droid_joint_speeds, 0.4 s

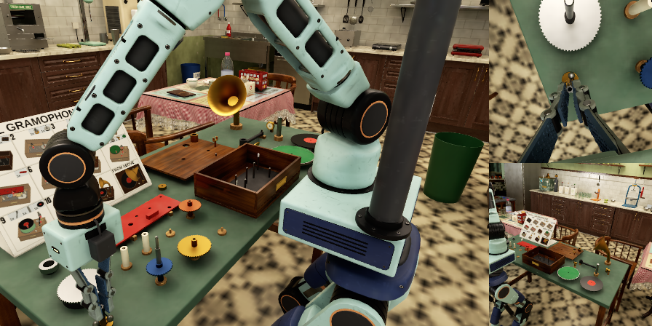R joints -61 43 -5 99 6 38 53, 307 430 55, 0 0 -100, -1 -100 0, 9. Torso joints 355. Base. Camera -115 661 530, 46 -78 -42, -85 -52 3

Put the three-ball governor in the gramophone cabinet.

[0.00, -0.17, -0.02, 0.01, -0.02, 0.16, 0.01, 1.00, 0.000, 0.000, 0.000, 0.000]
